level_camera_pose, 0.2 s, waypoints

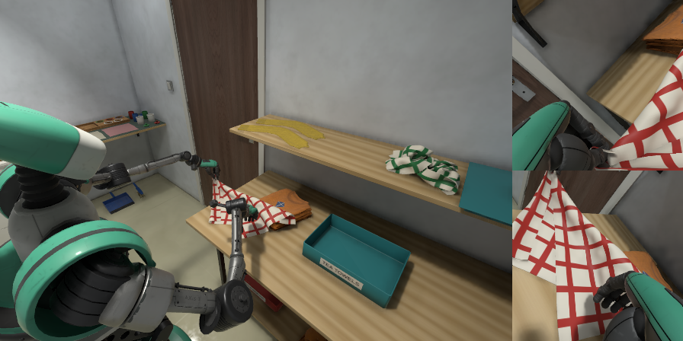R -61 718 752, 1 100 2, 28 -2 96, 56, tips 15 11 125, 21 82 126, 4 82 125, -12 82 122, -28 84 109. L -234 698 1108, 23 97 11, -87 25 -42, 0, tips 14 -42 125, 22 -48 125, 2 -47 125, -13 -47 122, -28 -48 109. Base. Camera 786, -1 51 86, 100 1 0
R485679438501600502528498596056t500500500i500500500m500500500r500500500l500500500 L442674527523597511413525458000t500500500i500500500m500500500r500500500l500500500 B500500500

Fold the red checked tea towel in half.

R485680438501600502528498596056m500499501l500501501 L441674527523597511413525458001t505467483i497518492m503508495
